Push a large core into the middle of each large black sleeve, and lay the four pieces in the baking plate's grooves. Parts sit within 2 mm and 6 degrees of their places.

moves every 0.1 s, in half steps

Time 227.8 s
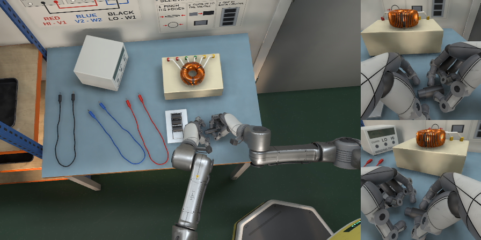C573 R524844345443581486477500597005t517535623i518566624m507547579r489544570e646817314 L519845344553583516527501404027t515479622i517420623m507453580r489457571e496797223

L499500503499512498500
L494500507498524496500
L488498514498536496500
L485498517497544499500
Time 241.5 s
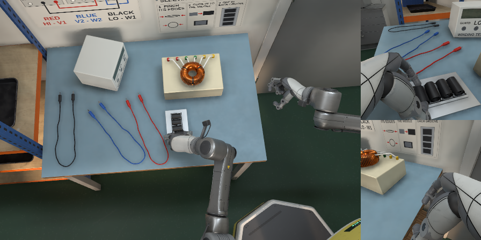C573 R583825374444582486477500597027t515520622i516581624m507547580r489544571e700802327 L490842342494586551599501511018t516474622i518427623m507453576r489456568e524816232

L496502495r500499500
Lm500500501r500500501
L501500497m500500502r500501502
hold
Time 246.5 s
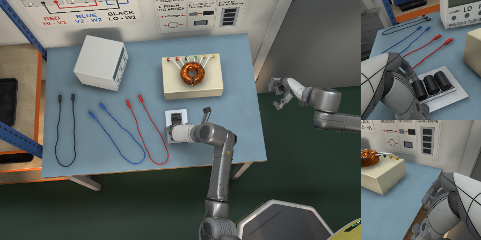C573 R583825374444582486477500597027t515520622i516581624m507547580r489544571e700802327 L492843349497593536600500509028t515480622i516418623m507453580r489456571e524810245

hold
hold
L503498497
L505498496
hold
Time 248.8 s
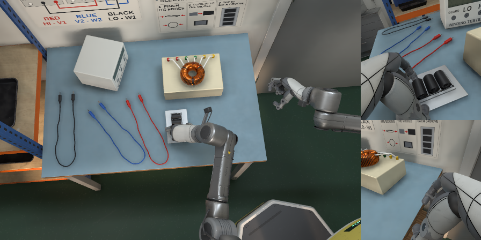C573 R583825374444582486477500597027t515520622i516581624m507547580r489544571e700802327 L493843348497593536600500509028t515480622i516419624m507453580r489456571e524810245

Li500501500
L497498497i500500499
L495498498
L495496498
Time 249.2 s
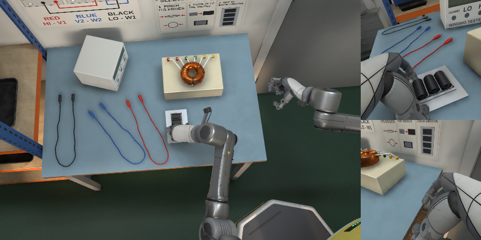C573 R583825374444582486477500597027t515520622i516581624m507547580r489544571e700802327 L492843348497593536600500509028t515480622i517419623m507453580r489456571e524810245

L495494498
L492492497
L490490496
L490490496
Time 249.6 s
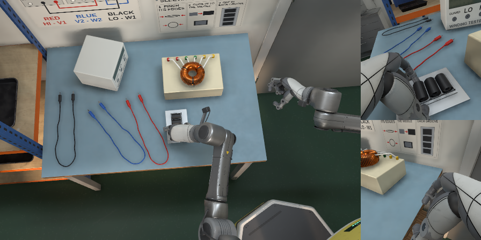C573 R583825374444582486477500597027t515520622i516581624m507547580r489544571e700802327 L491842348497593536600500509028t515480622i517419623m507453580r489456571e523810245

L490492498
L495494498
L497496497
hold
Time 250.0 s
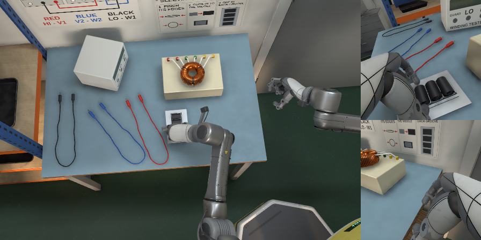C573 R583825374444582486477500597027t515520622i516581624m507547580r489544571e700802327 L489841348497593536600500509028t515480622i517419623m507453580r489456571e523809245

hold
L498488510e493486518
L497478525498500501500
L496480541
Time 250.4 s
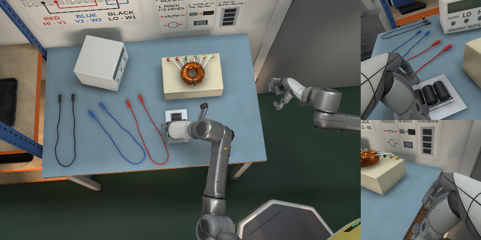C573 R583825374445582487477500597027t515520622i516581624m507547580r489544571e700802327 L489839352497594535600500509028t515480622i517419623m507453580r489456571e522807247

L495492550497500499500
L495502550
L496510541
L496518521
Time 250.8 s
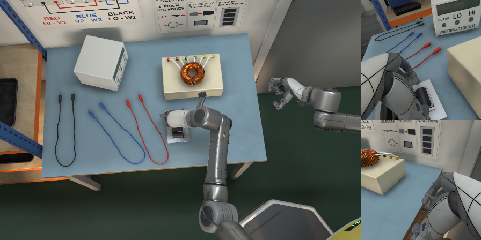C573 R583825374444582486477500597027t515520622i516581624m507547580r489544571e700802327 L488840362497594534600500509028t515480622i517419623m507453580r489456571e524801257

L498520505
L499512498
L501504497
hold
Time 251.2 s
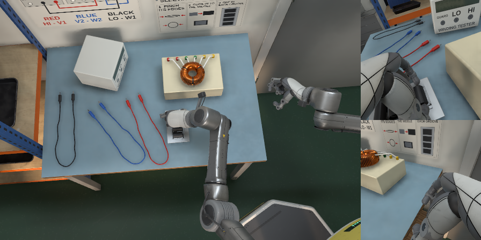C573 R583825374444582486477500597027t515520622i516581624m507547580r489544571e700802327 L488843362497594534600500509028t515480622i517419623m507453580r489456571e525801258

hold
L497498497
L494498496
L492498497
L492500497
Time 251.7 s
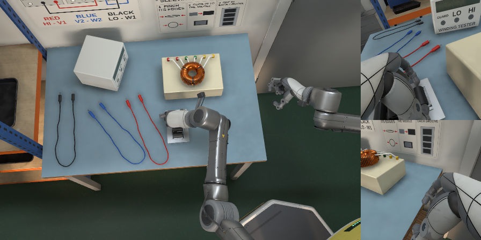C573 R583825374444582486477500597027t515520622i516581624m507547580r489544571e700802327 L487843362497594534600500509028t515480622i517419623m507453580r489456571e525801258

L492500497
Lt500499500
L496498495
L497498497
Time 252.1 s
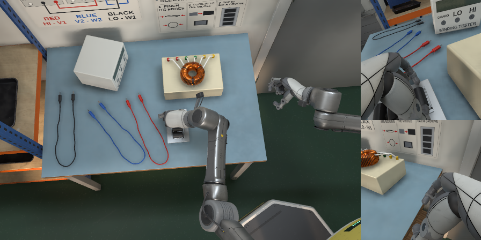C573 R583825374444582486477500597027t515520622i516581624m507547580r489544571e700802327 L486843362497594534600500509028t515480622i517419623m507453580r489456571e524800258

L497498497
hold
hold
hold
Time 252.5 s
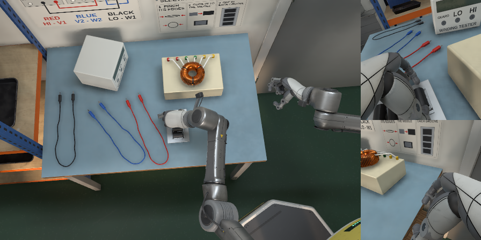C573 R583825374444582486477500597027t515520622i516581624m507547580r489544571e700802327 L485843362497594534600500509028t515480622i517419623m507453580r489456571e524800258

hold
L498498496t500498500
hold
hold
L500498496
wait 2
L501498497
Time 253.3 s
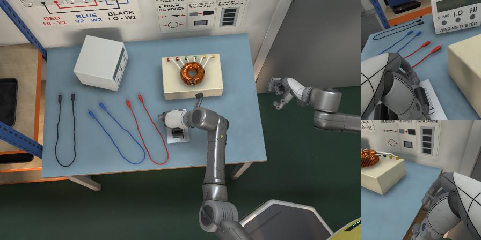C573 R583825374444582486477500597027t515520622i516581624m507547580r489544571e700802327 L485843362497594534600500509028t515480622i517419623m507453580r489456571e524801258

L504498498
L506498498
L507496497
L507496497t500501500
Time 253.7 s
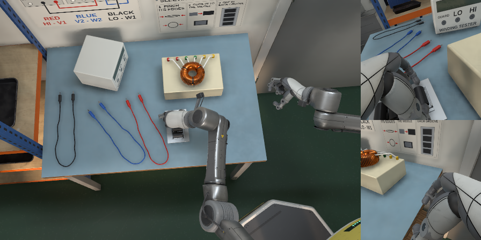C573 R583825374444582486477500597027t515520622i516581624m507547580r489544571e700802327 L486843362497594534600500509027t515479622i517419623m507453580r489456571e525801258

L506494498
L506490498
L506488498
L506490498
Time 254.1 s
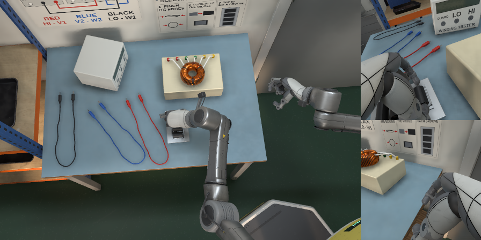C573 R583825374444582486477500597027t515520622i516581624m507547580r489544571e700802327 L488841362497594534600500509027t515480622i517419623m507453580r489456571e525801258

hold
hold
hold
L500500496499500503500t500497500i500503500
L500502494500500504500t501495500i501505500
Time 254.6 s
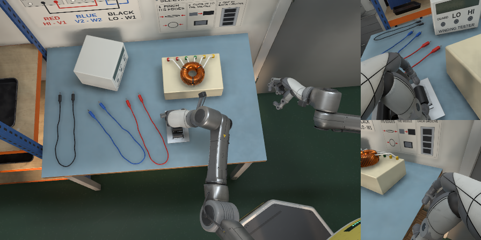C573 R583825374444582486477500597027t515520622i516581624m507547580r489544571e700802327 L488841362497594534600500509027t515479622i517419623m507453580r489456571e525801258

hold
Lt500499500i500501500
Lt500498500i500503500m500500498r500500498
Lt500497499m500500497r500500497
L500498500m500500496r500500497
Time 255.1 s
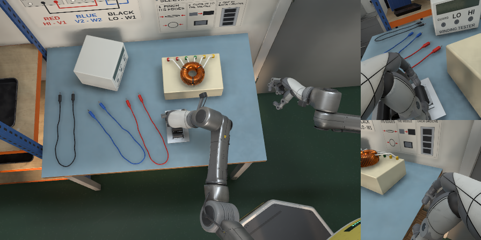C573 R583825374444582486477500597027t515520622i516581624m507547580r489544571e700802327 L488841361495594534600502509020t516475622i517424623m507453578r489456569e525801258

Lt500497499i500503499m500500497r500500497
Lm500500497r500499498
Lt500498500
hold
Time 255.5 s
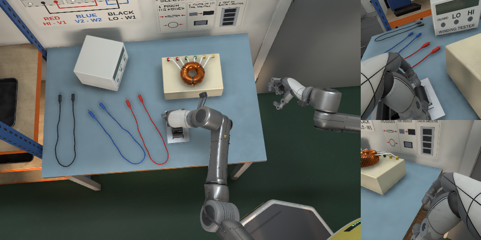C573 R583825374444582486477500597027t515520622i516581624m507547580r489544571e700802327 L488841362495594534600502509019t516474622i517425623m507453574r489456566e525801258

hold
L499498498i500502500
L500498500
Lm500500501
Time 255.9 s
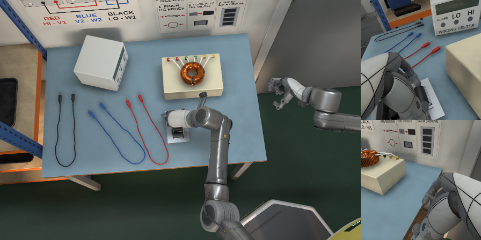C573 R583825374444582486477500597027t515520622i516581624m507547580r489544571e700802327 L488841362495594534600502509019t516475622i517425623m507453574r489455566e525801258

hold
Lt500499500i500501499r500500501
Lm500500501
Li500501500m500500502
Lt500498500i500502500
Lm500499500
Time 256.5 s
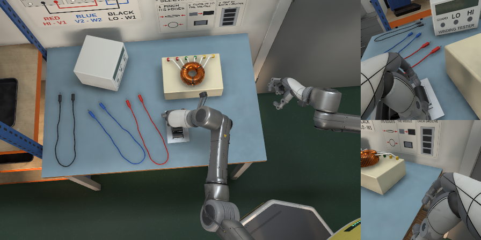C573 R583825374444582486477500597027t515520622i516581624m507547580r489544571e700802327 L488841362495594534600502509020t516475622i517424623m507453577r489455567e525801258

Lt500499500i500501500m500500499
Lt500501500i500500499
Li500499500
Lt500501500i500499500
Lt500502500i500498500
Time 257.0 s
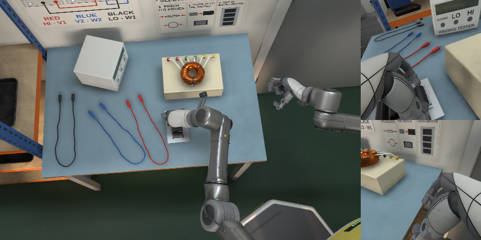C573 R583825374444582486477500597027t515520622i516581624m507547580r489544571e700802327 L488841362495594534600502509021t515476622i517423623m507453576r489455567e525801258

Lt500504500i500497500
Lt499505500i499495500m500500501r500500501
Lm500500503r500501503
Lm500500503
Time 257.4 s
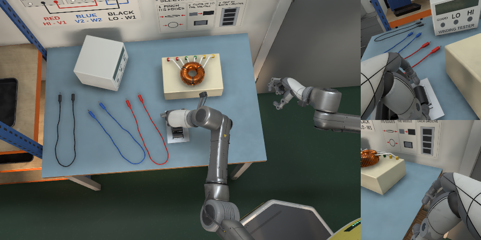C573 R583825374444582486477500597027t515520622i516581624m507547580r489544571e700802327 L488841362495594534600502509028t515480622i516419623m507453577r489456569e525801258

Li500499500m500500503r500501502
Lr500500501
L501492497r500500501
L500474496e490490502
L504456490e486492497
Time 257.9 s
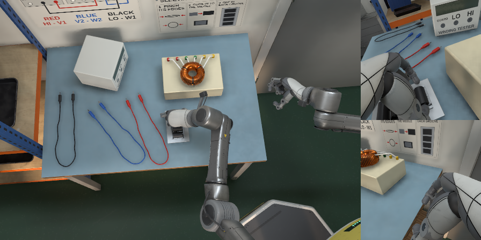C573 R583825374444582486477500597027t515520622i516581624m507547580r489544571e700802327 L488840362495594534600502509029t514481622i516418623m507453580r489457571e525801258

L518456466504500500500e488516471
L535466440511500500500e496542443
L547478421513500501500e503554425
L551484415515500500500e508554421
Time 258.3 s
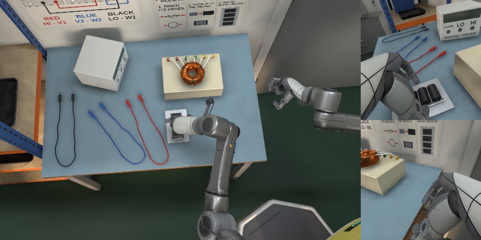C573 R583825374444582486477500597027t515520622i516581624m507547580r489544571e700802327 L494832352495591540600502509029t514481622i516418623m507453580r489457571e523808247

L552488417513500499500e513550423
L549488421513500499500e515544427
L545490427513500499500e515538433
L540492435510500498500e516530441
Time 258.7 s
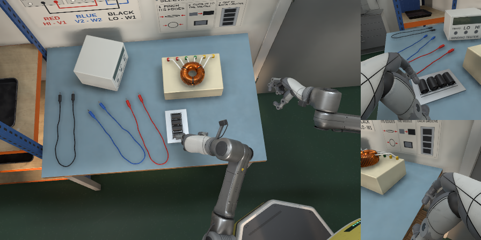C573 R583825374444582486477500597027t515520622i516581624m507547580r489544571e700802327 L505829336495587549600501509029t514481622i516418623m507453580r489457571e526817231

L532494447508500499500e515522454
L524496459506500500500
L512498477
hold
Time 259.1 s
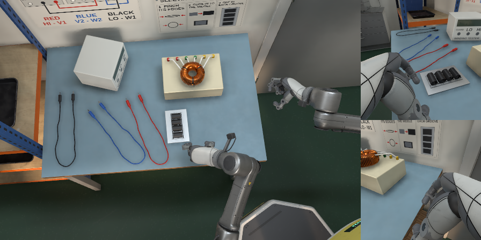C573 R583825374444582486477500597027t515520622i516581624m507547580r489544571e700802327 L510828328495585553600500509029t514481622i516418623m507453580r489457571e528821223

hold
L501500497
L500498496
hold
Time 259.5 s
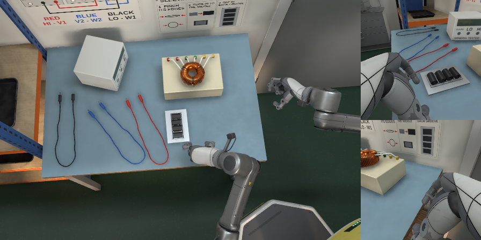C573 R583825374444582486477500597027t515520622i516581624m507547580r489544571e700802327 L510828328495585553600500509029t514481622i516418623m507453580r489457571e529821224

hold
hold
hold
hold
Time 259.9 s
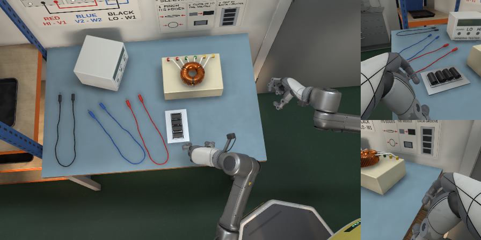C573 R583825374444582486477500597027t515520622i516581624m507547580r489544571e700802327 L510828328495585553600500509029t514481622i516418623m507453580r489457571e529821223

hold
hold
hold
hold
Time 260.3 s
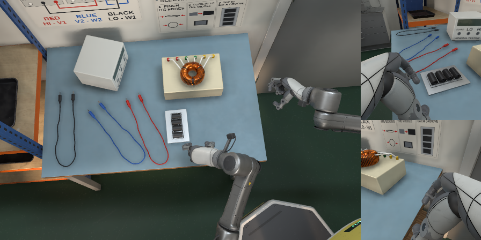C573 R583825374444582486477500597027t515520622i516581624m507547580r489544571e700802327 L510828328495585553600500509029t514481622i516418623m507453580r489457571e528821223

done
